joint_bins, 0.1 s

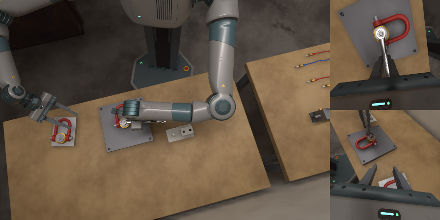R joints 60 71 -73 99 -67 54 -59, 584 -357 985, 20 61 -76, 95 -31 0, 60. L joints 72 13 -88 99 -108 91 7, 536 -32 931, 0 1 -100, -98 -19 -1, 19. Torso joints 814. Camera 694 118 1976, -22 -3 -98, -13 99 0

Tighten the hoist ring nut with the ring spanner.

128 128 128 128 128 128 128 120 129 127 127 125 129 127 116 0 128
